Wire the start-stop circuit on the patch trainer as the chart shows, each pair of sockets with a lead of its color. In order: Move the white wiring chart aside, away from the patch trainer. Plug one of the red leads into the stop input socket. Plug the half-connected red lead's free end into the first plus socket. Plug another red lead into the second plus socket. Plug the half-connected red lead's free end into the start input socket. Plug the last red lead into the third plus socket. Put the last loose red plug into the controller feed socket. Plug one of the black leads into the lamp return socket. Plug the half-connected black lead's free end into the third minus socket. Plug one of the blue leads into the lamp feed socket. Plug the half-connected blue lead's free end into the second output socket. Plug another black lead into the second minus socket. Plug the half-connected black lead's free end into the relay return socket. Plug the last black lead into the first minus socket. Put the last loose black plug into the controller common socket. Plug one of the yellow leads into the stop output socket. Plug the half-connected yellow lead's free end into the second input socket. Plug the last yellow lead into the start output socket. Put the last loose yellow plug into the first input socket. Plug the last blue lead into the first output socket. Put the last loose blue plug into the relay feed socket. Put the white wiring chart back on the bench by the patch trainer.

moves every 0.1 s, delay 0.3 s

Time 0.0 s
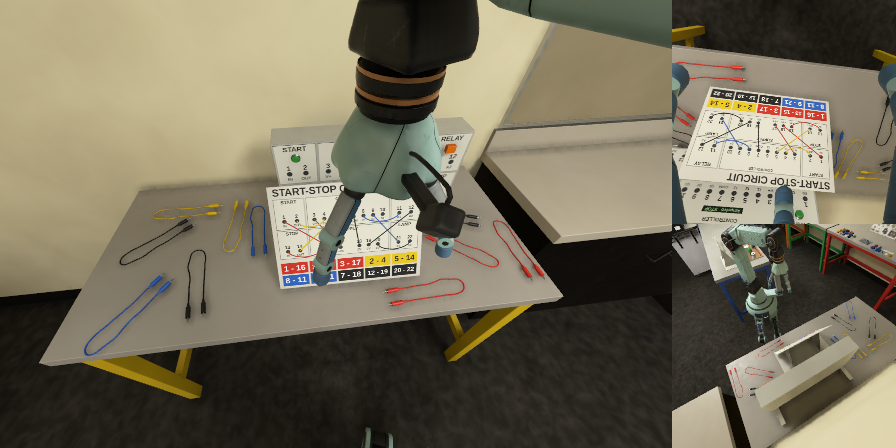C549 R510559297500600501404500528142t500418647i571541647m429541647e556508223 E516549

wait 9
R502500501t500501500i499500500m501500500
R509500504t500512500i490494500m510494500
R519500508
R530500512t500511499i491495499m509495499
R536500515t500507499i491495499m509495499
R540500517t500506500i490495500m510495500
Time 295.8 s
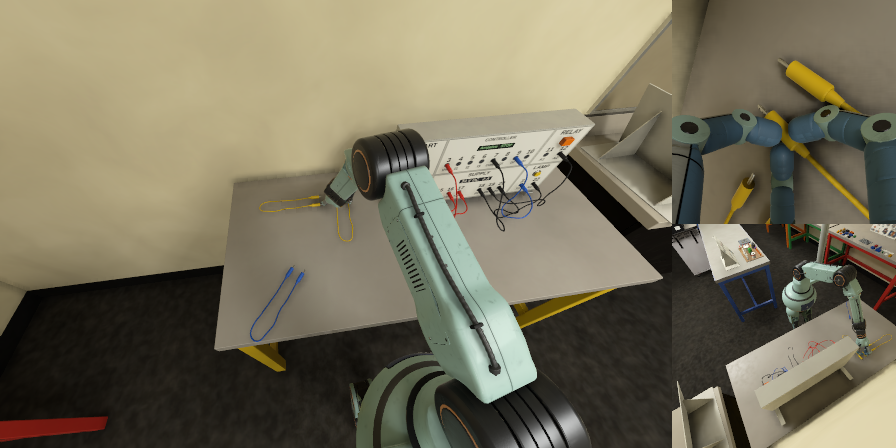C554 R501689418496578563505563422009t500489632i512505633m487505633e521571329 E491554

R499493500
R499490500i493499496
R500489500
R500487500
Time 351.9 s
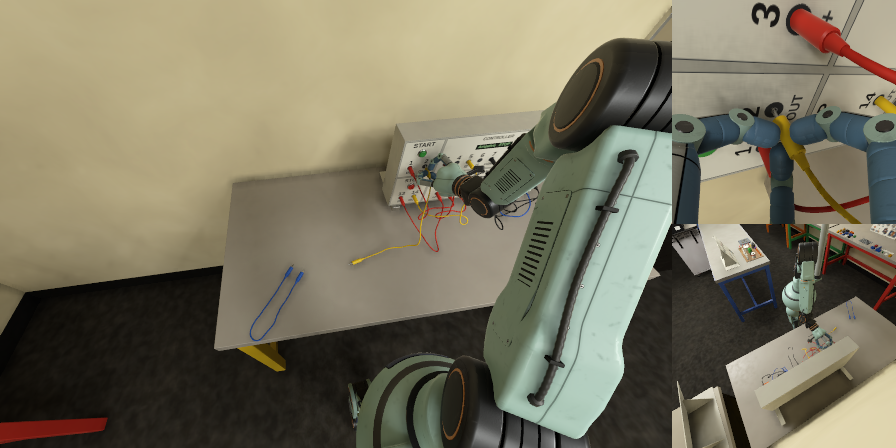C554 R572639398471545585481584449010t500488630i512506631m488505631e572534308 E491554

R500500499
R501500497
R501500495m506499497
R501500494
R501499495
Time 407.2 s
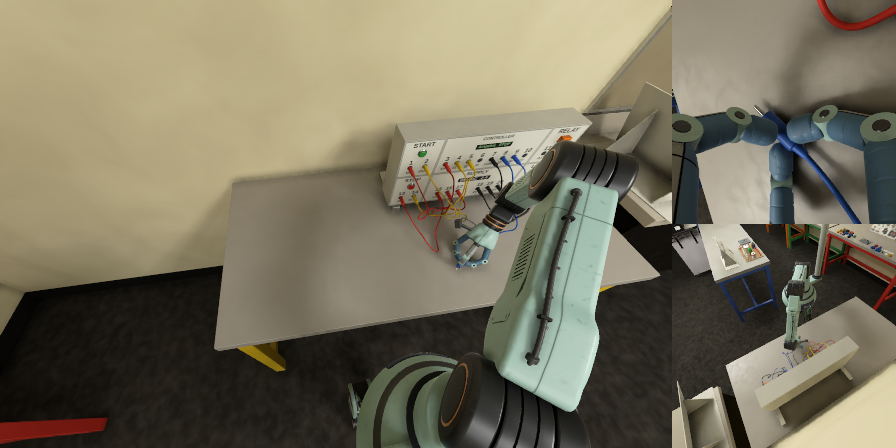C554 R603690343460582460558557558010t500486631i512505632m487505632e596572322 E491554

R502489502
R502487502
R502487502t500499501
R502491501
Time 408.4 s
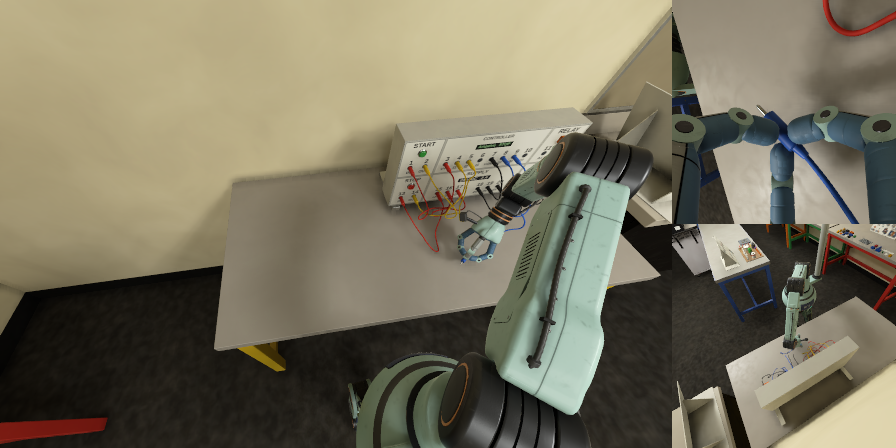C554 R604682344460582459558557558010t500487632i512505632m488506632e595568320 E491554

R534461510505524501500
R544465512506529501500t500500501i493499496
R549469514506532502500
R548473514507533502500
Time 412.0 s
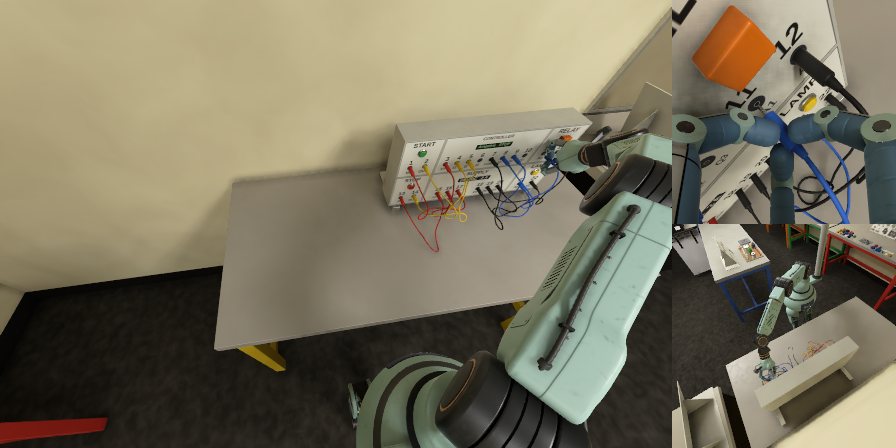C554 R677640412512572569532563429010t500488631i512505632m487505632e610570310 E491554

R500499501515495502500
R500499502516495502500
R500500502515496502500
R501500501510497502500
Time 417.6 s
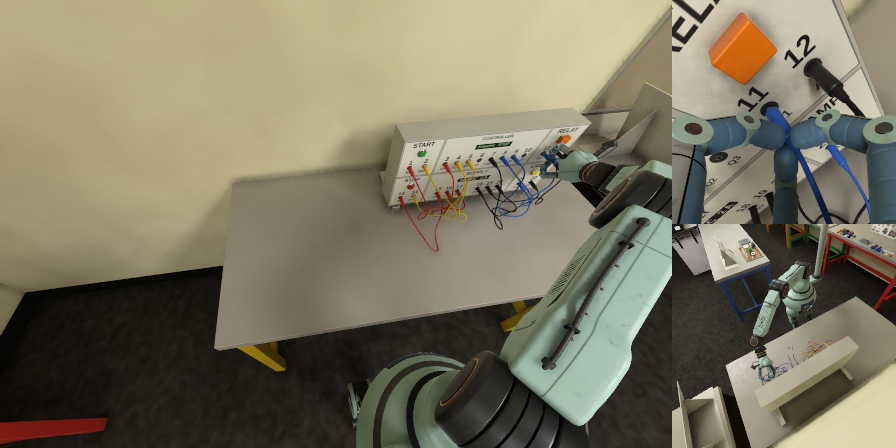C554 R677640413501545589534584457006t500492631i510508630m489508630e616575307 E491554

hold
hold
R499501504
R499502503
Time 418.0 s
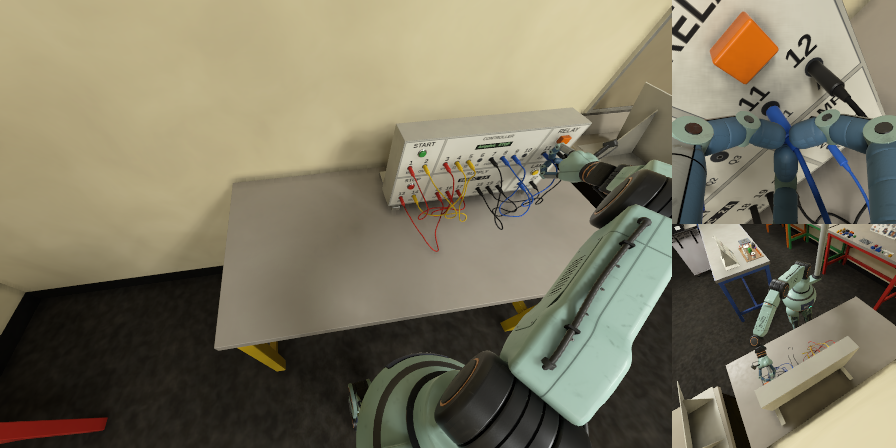C554 R677640413501545589534584457006t500492631i510507630m490508630e616574306 E491554

R499501506
R499500509
R497499510
R497499510
R498501509
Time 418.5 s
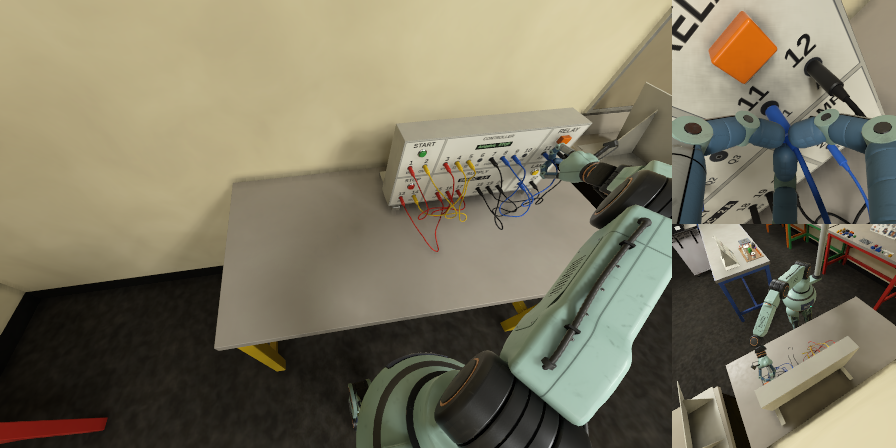C554 R677640413501545589534584457006t500492631i510507631m490507630e617575306 E491554

R500502507t500501499
R499503507
R498504507
R496503507
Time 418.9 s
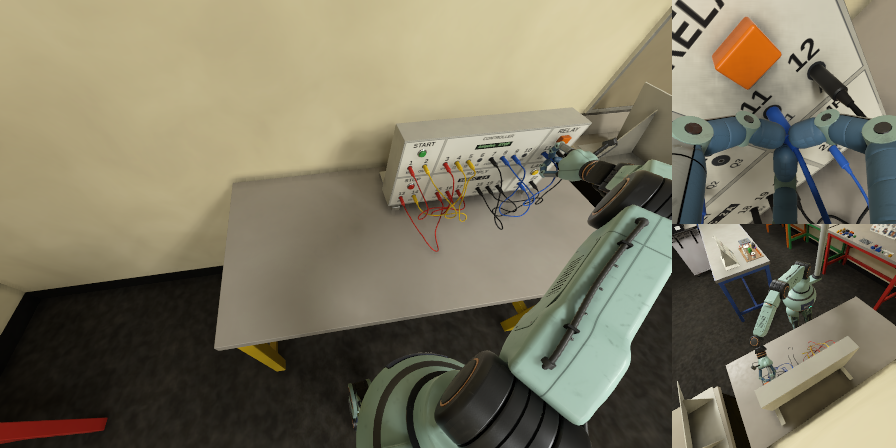C554 R677639414501545589534584457006t500492631i510507630m489507630e616575307 E491554

R496502506
hold
R498501506
R499501504
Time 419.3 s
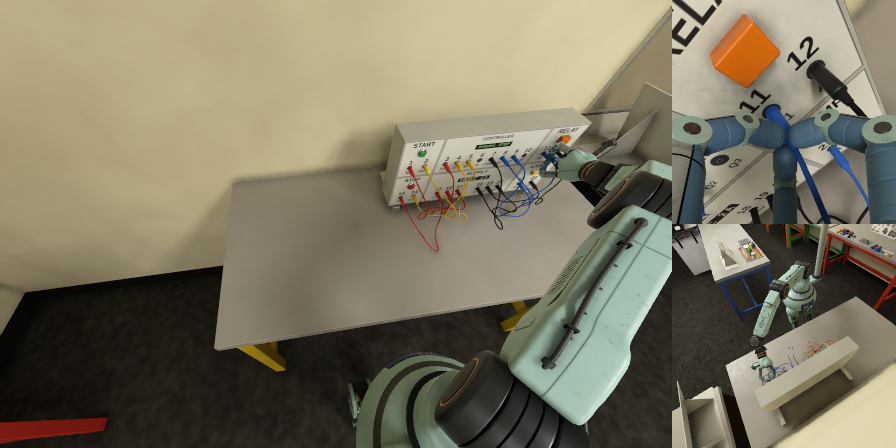C554 R677640414501545589534584457006t500492631i510507630m489507630e616575307 E491554

R499500502
R499500501
Ri498499499
hold
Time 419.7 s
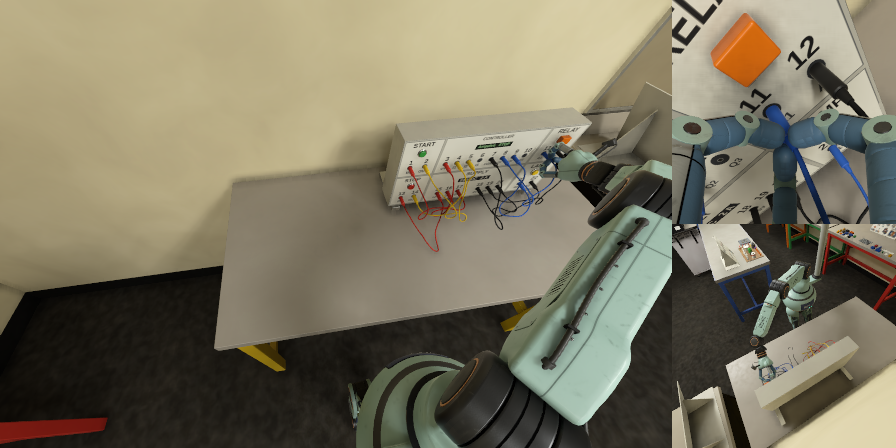C554 R677640413501545589534584457006t500492631i510506630m490507630e616575307 E491554

Ri497499499
Ri498499499m502499499
Rt500501500i499500500m501499500
R500500501t500499500i501501500m499501500
R500501500t500496500i503502500m497502500
R500501499t500494500i505503500m495503500
R500499498t500491501i506503501m493504501
R500497496t500492501m496502501
R500497493m498501501
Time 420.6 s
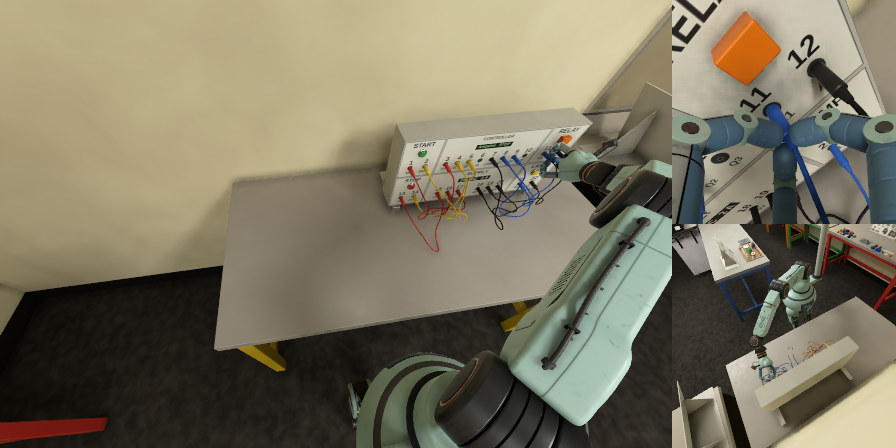C554 R677640413501545589534584457009t500489631i512507631m488508631e616575306 E491554

R500495491i501501501m499500501
R499492488
R499489485499500499500
R500488482497498497500
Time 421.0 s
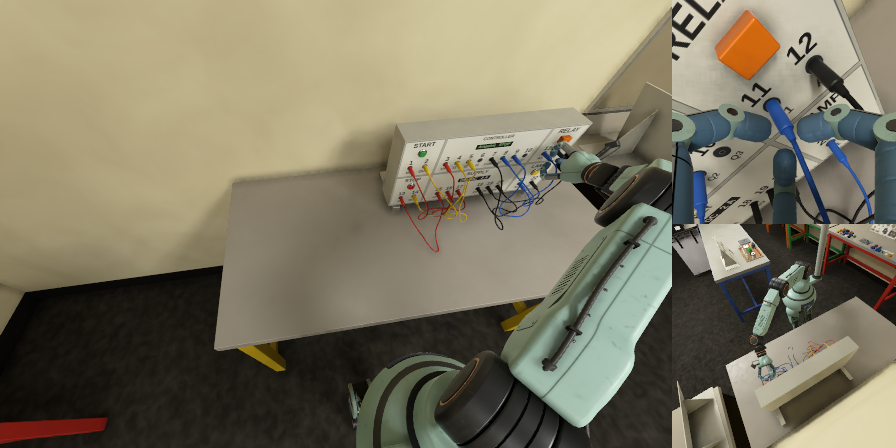C554 R677639411501545589535584457022t500481632i517510632m483510632e616573305 E491554

R500487479493495494500
R499484474488491489500
R496480469484488484500
R488478469480486481500
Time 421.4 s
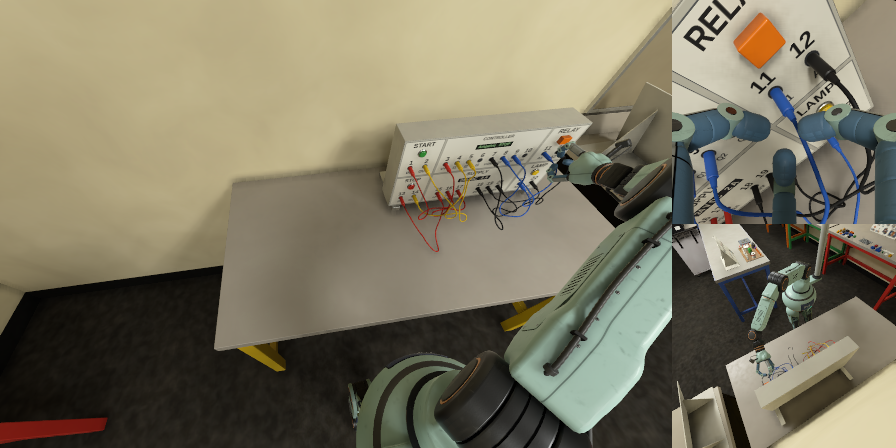C554 R677634404501548588538581456023t500480632i517510632m483510632e616565302 E491554

R482479474478485480500
R482491494480487482500
R487504514484489485500
R492510522488492489500
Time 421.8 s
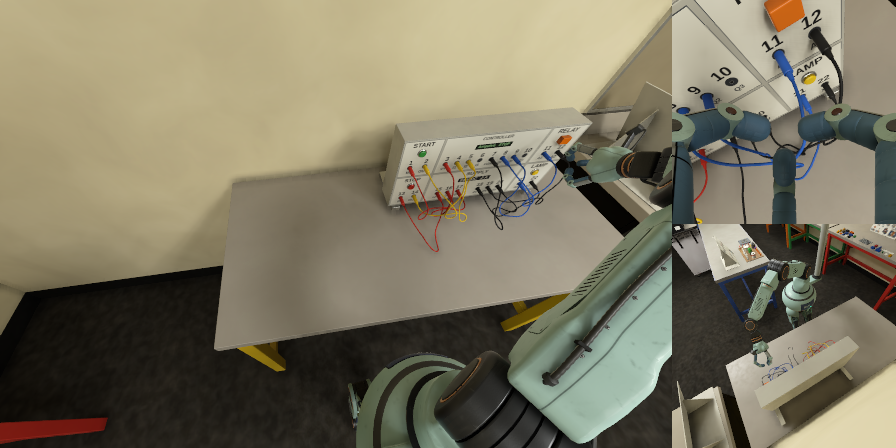C554 R673626391500568574564557448023t500480632i517510632m483510632e611551297 E491554

R496509519492495493500
R498505510
R499501503499500499500
hold
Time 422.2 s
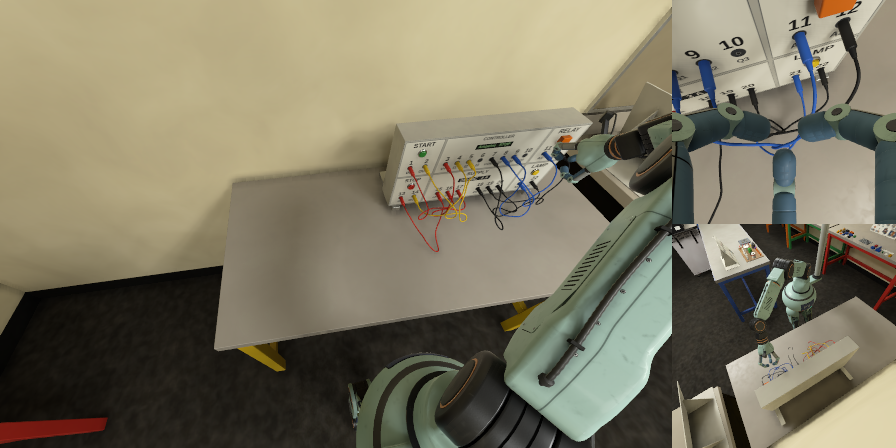C554 R669628395506581558580531449023t500480632i517510632m483510632e605548301 E491554

hold
R490501499500498500500
R479501497500496500500
R466499495500494500500
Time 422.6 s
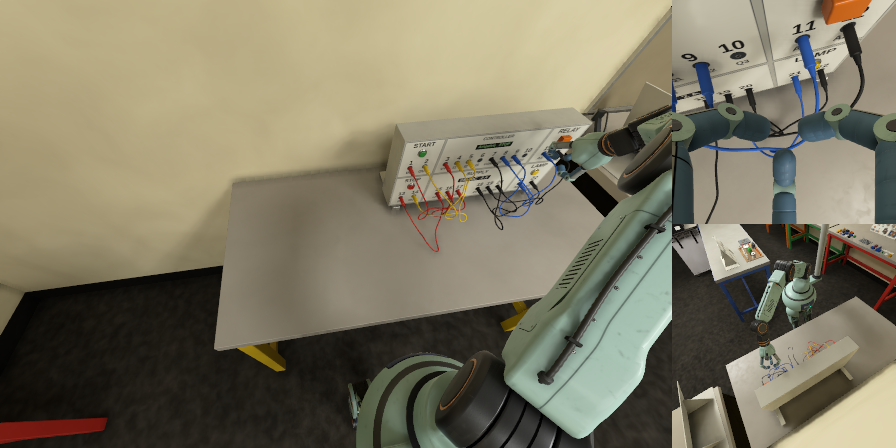C554 R668628397507582557581529449023t500480632i517510632m483510632e605551303 E491554

R456499493500492500500
R448500492500490500500
R446500492500489500500
R450500492500490501500
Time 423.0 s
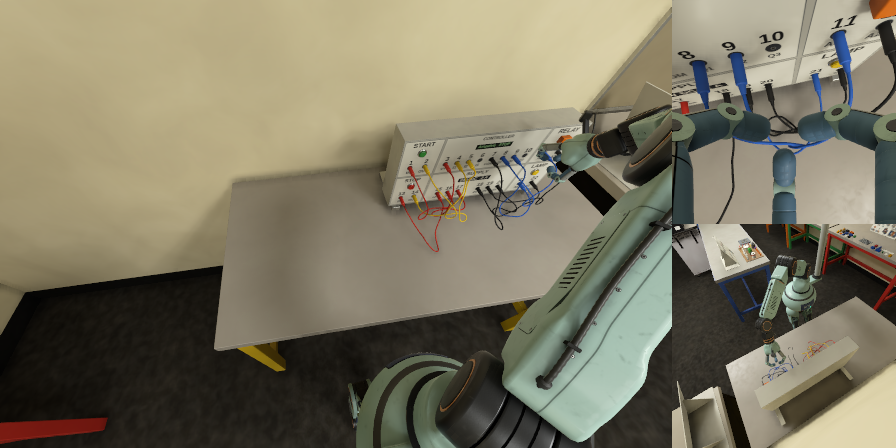C554 R657628395503582557584528455023t500480632i517510632m483510632e600545302 E491554

R456500493500491501500
R467500495499494501500
R477500497499496501500
R489500498
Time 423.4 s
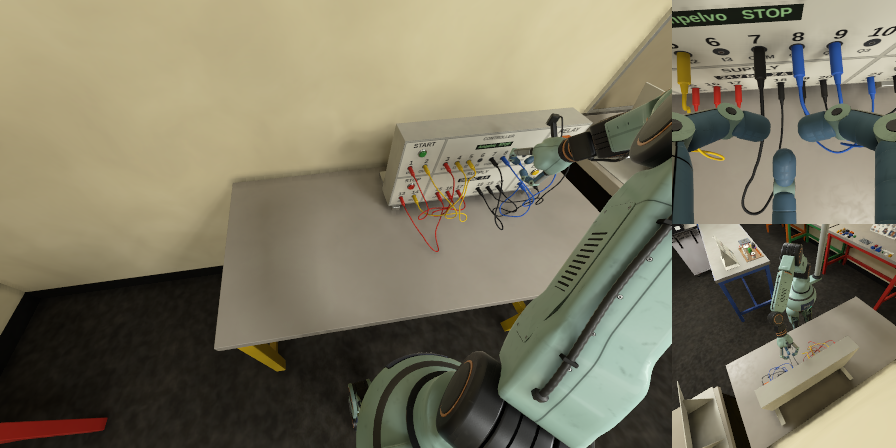C554 R635629392495582557590528468023t500480632i517510632m483510632e590534299 E491554

R496500499500499500500
R500500500500499500500
hold
hold
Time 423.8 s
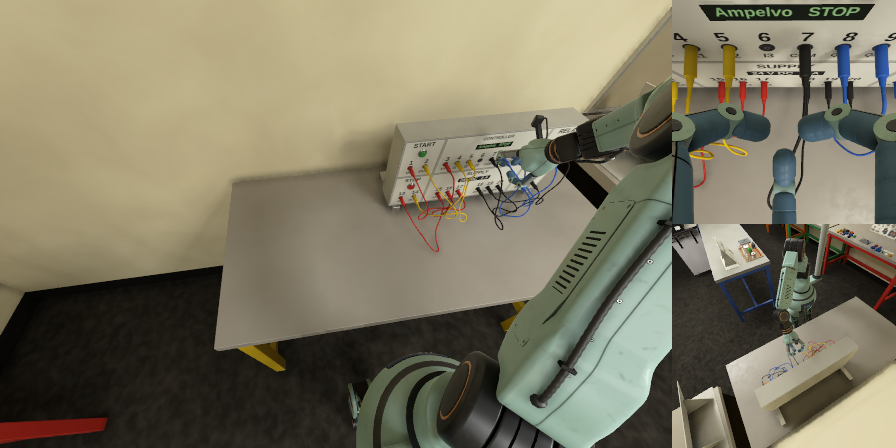C554 R627628390492582557592529472023t500480632i517510632m483510632e586530298 E491554

R489500499
R476500497
R461499494
R450500492
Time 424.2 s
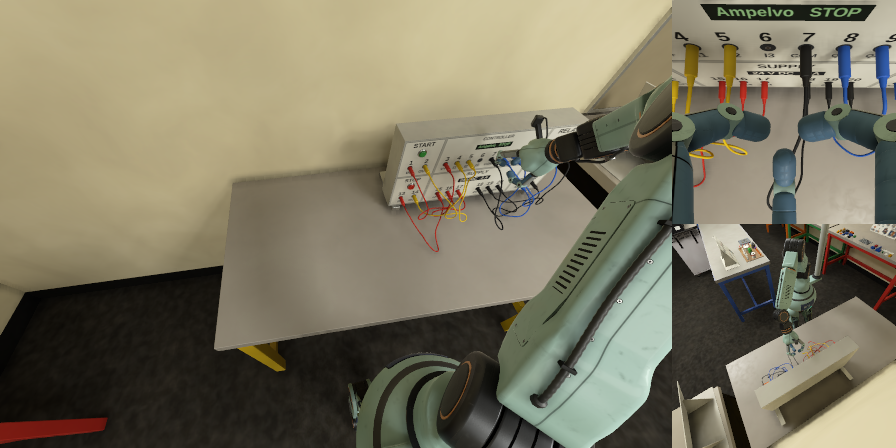C554 R626628390491582556592529472023t500480632i517510632m483510632e586531298 E491554

R442500491
R440500490
R443500491
R450500492500500501500
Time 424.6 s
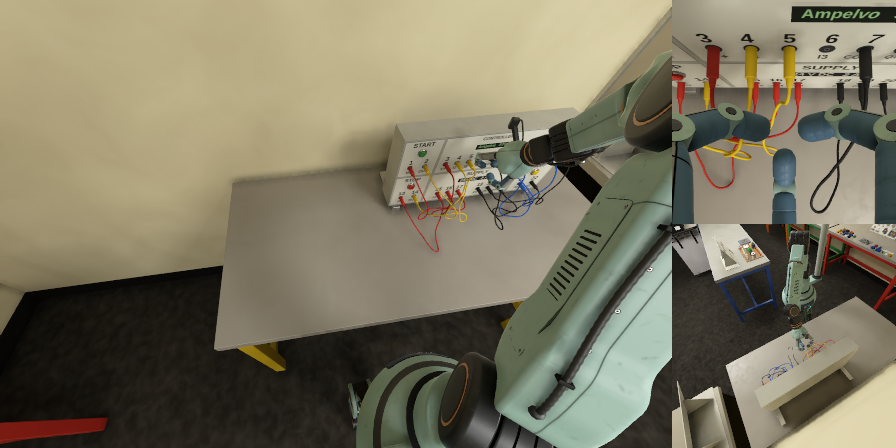C554 R608628388492582557592528472023t500480632i517510632m483510632e578525295 E491554

R462500494
R473500496
R486500498
hold
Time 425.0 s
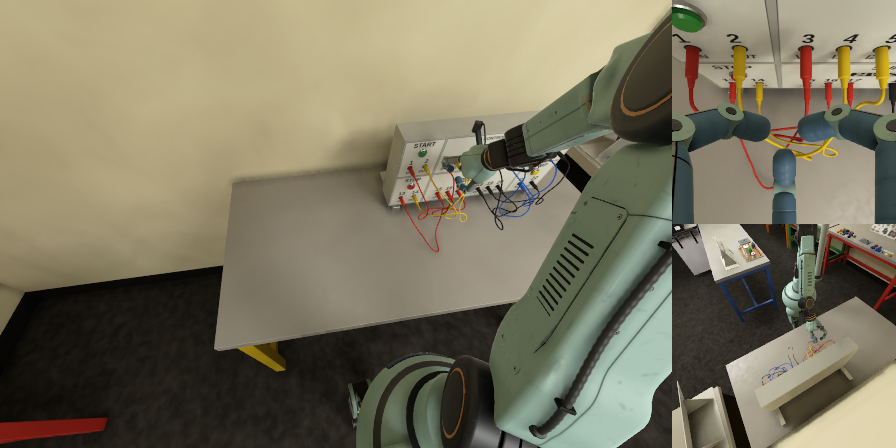C554 R585628384492582557592529472023t500480632i517510632m483510632e566518290 E491554

hold
hold
R502495495500494496500t500487502i511506500m490506500
R503488491499487492500i512506502m488506502
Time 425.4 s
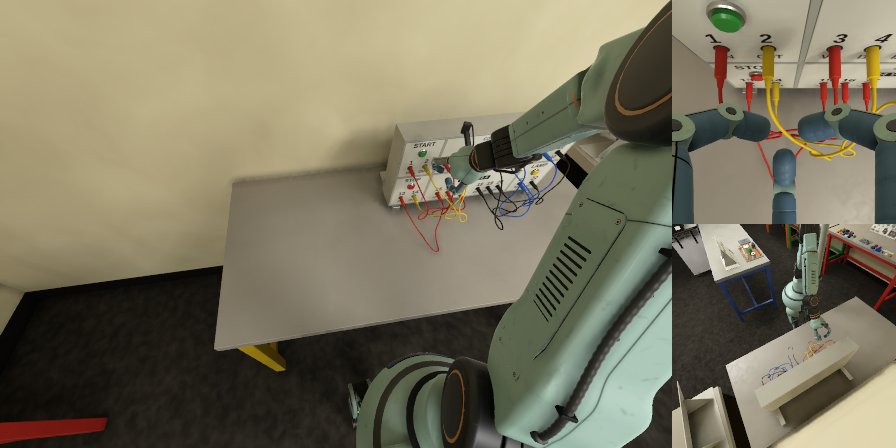C554 R580628383491582557592529472023t500480632i517510632m483510632e563517289 E491554

R506482489499480488500
R509481488499474484500
R510481490499469481500i502501500m498501500
R510483492499466480500t500499500
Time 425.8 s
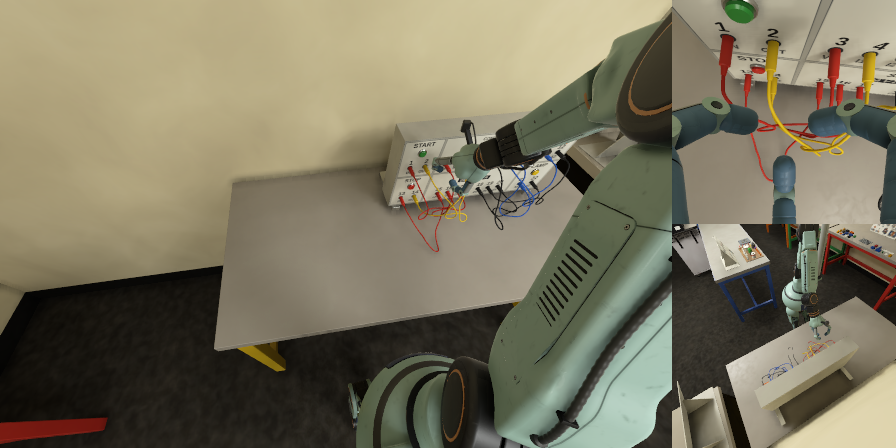C554 R580625381491583555597521485044t500469634i526515633m474515633e562516286 E491554

R511485495499467480500
R512486497499466479500
R512486498499466479500
R512486498499466479500
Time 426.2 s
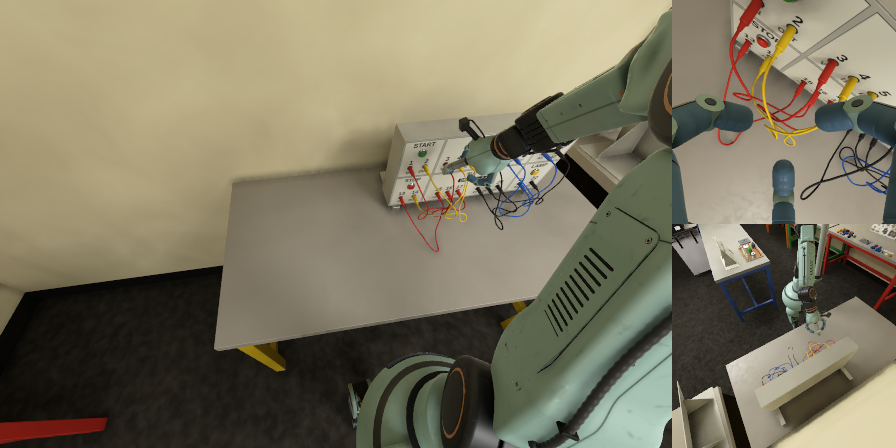C554 R585617377490586549595494531050t500467634i529516634m471516634e562513281 E491554

R514485498499466480500
R515483497499466480500
R516481497500469481500
R516481496500473483500
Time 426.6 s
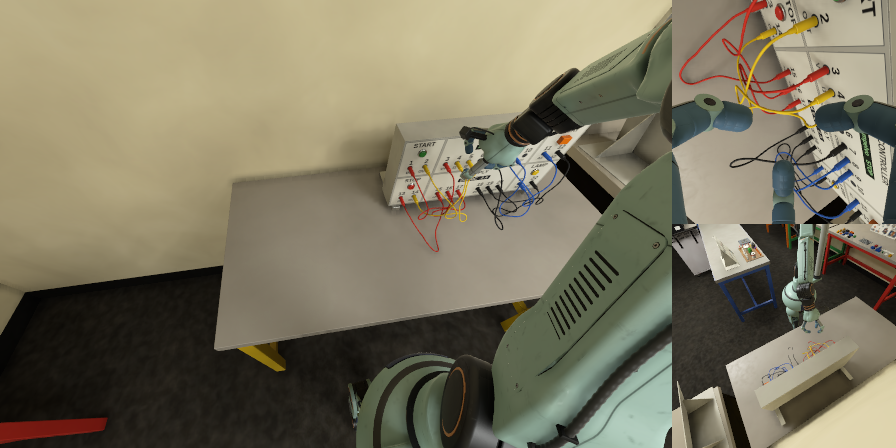C554 R590611375494590544561469573050t500467634i529516634m471516634e562512279 E491554

R514484496499480487500
R510488497499487492500
R505493499500493496500
hold
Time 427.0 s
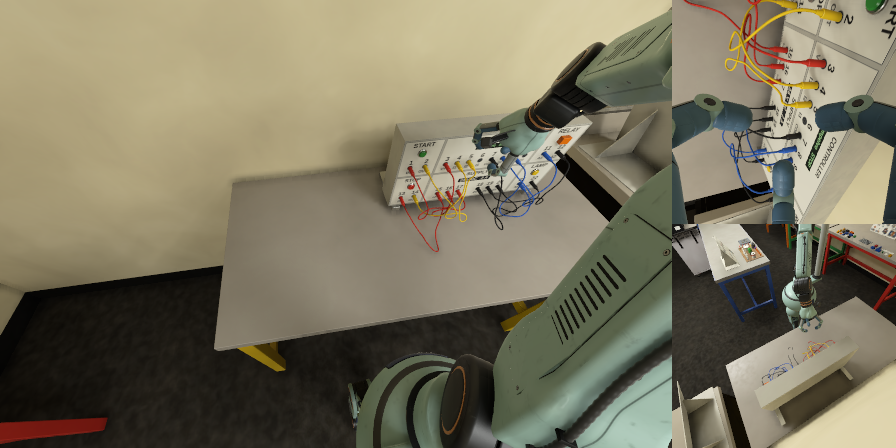C554 R597603374499591541514459590050t500467634i529516634m471516634e562511277 E491554

R500500500
hold
hold
hold
B500497500
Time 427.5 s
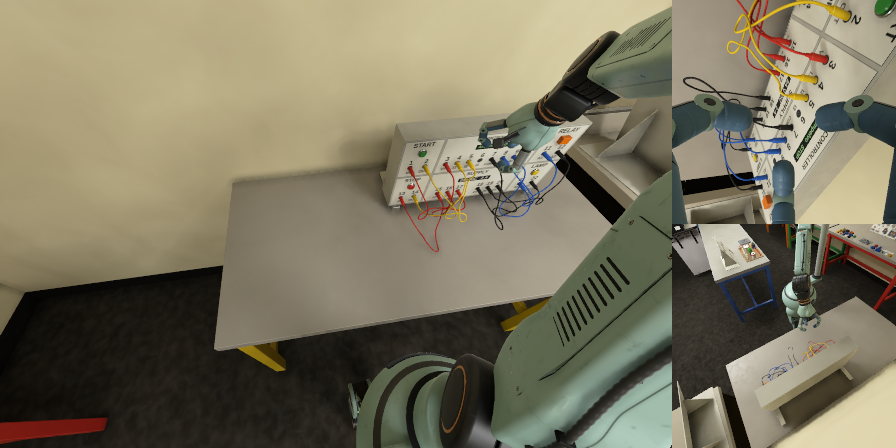C554 R599600373501591541504459591050t500467634i529516634m471516634e562511276 E491554

B500495500
B500492500
B500490500
B500488500
B500487500
B500485500
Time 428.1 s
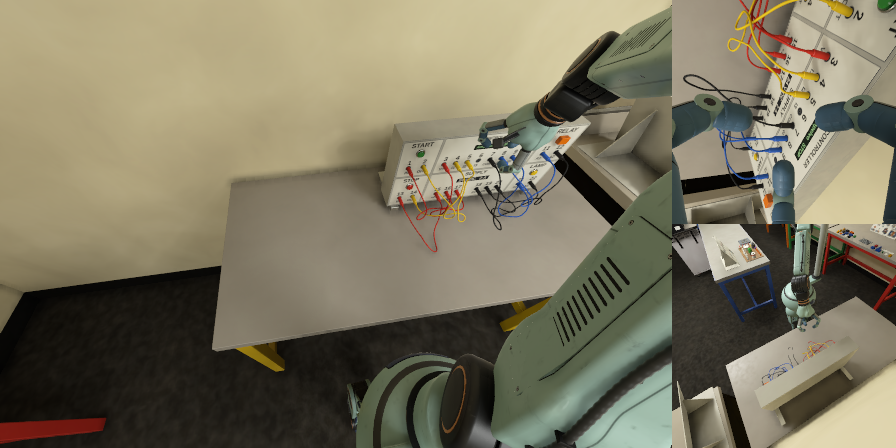C554 R599600373501591541504459591050t500467634i529516634m471516634e562511276 E491554

B500482500
B500480500
B500478500
B500477500
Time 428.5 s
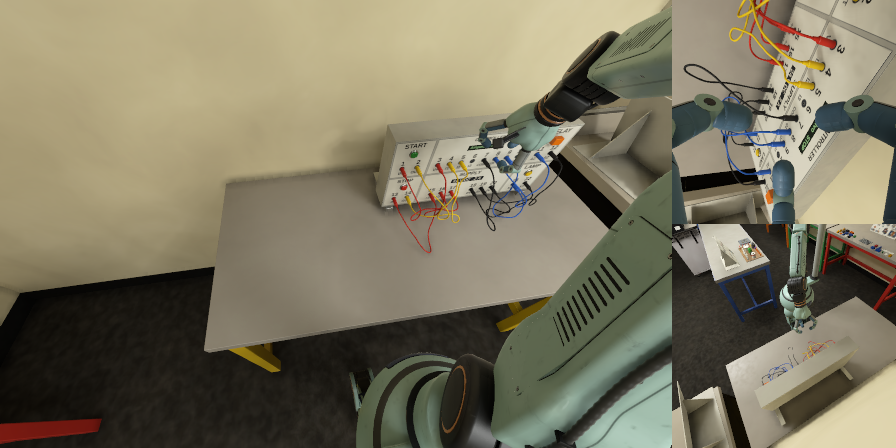C554 R599600373501591541504459591050t500467634i529516634m471516634e562511276 E491554

B500475499
B500473499
B500471500
B500471500
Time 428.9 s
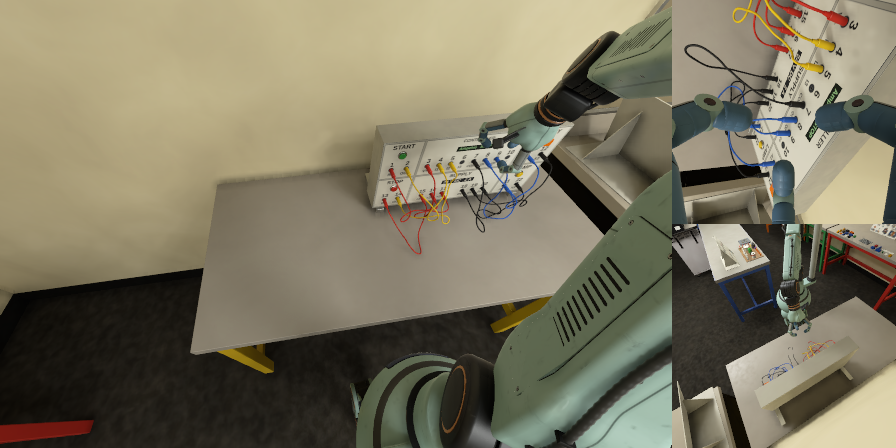C554 R599600373501591541504459591050t500467634i529516634m471516634e562511276 E491554

B500469500
B500467500
B500466500
B500465500
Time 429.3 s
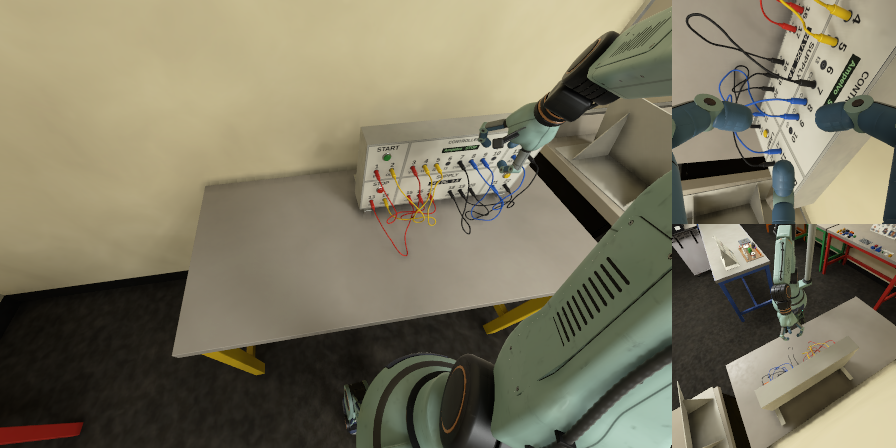C554 R599601373501591541504459591050t500467634i529516634m471516634e562511276 E491554

B500464500
B500463500
B500463499
B500461499
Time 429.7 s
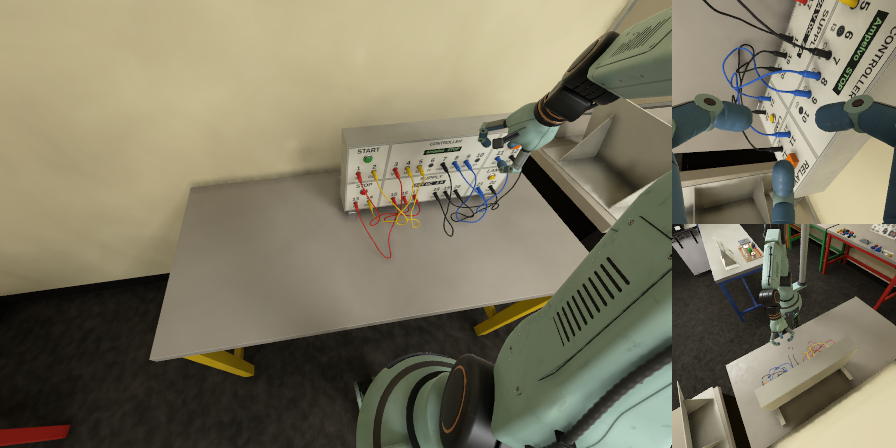C554 R599601373501591541504459591050t500467634i529516634m471516634e562511276 E491554

B500461500
B500460500
B500460500
B500460500
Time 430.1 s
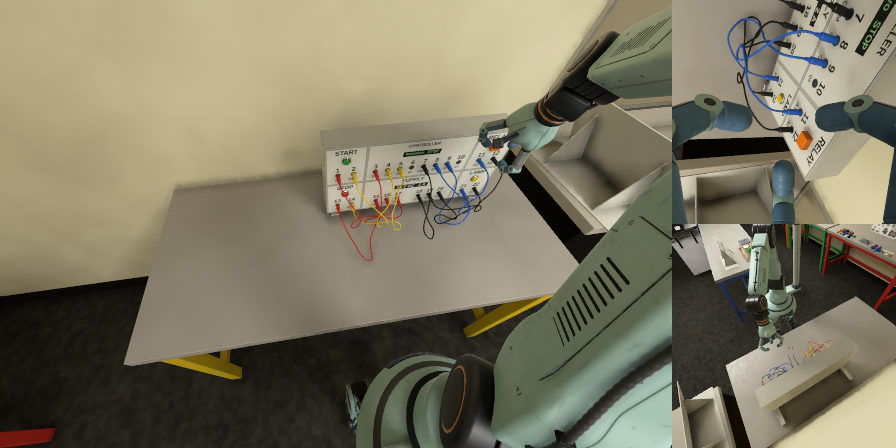C554 R599600373501591541504459591050t500467634i529516634m471516634e562511276 E491554

B500460500
B500459500
B500459499
B500460499
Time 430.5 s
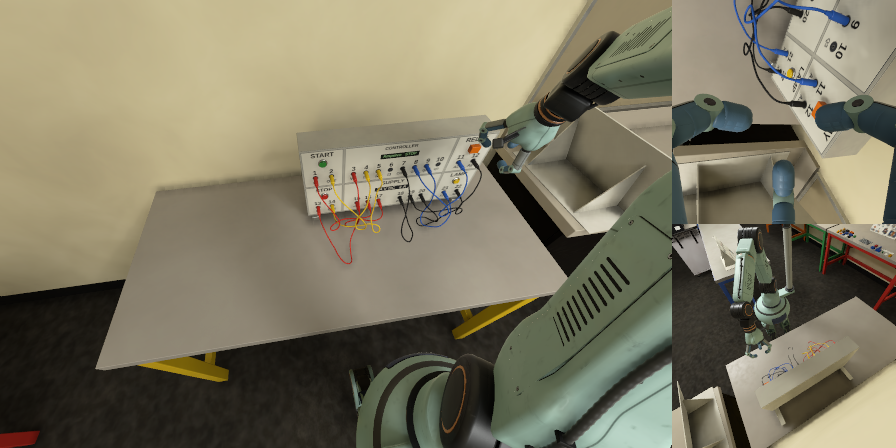C554 R599601373501591541504459591050t500467634i529516634m471516634e562511276 E491554

B500460500
B500460500
B500460500
B500461500
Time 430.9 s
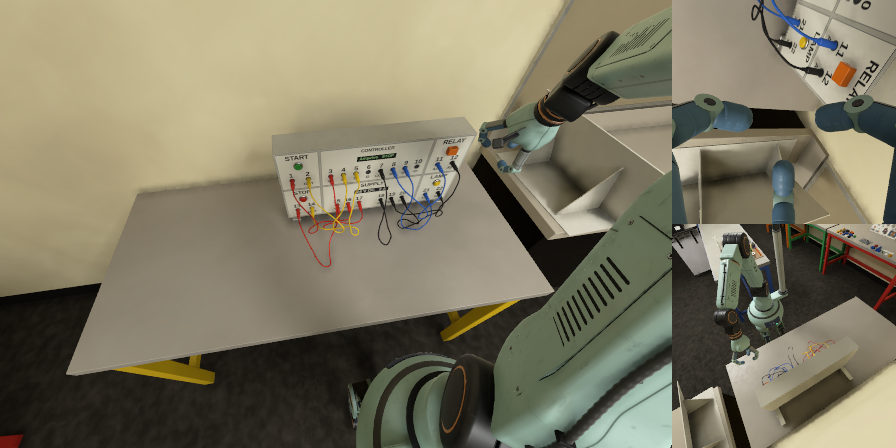C554 R599601373501591541504459591050t500467634i529516634m471516634e561511276 E491554

B500461500
B500463500
B500464500
B500465499
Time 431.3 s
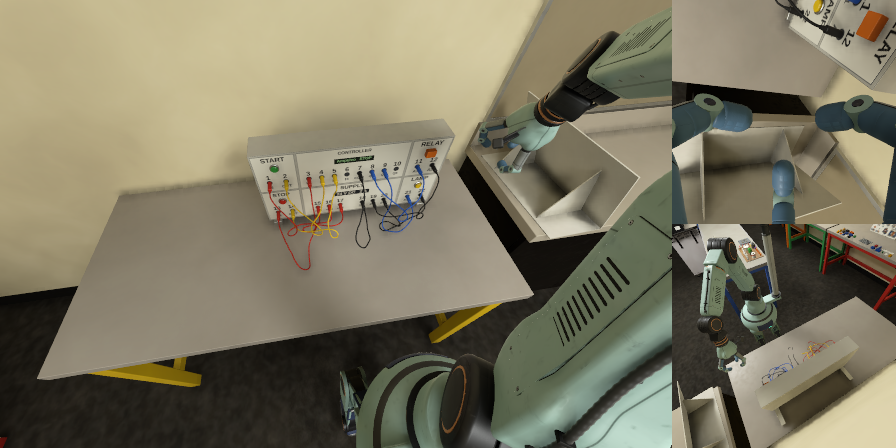C554 R599601373501591541504459591050t500467634i529516634m471516634e562511276 E491554

B500466499
B500467500
B500468500
B500470500
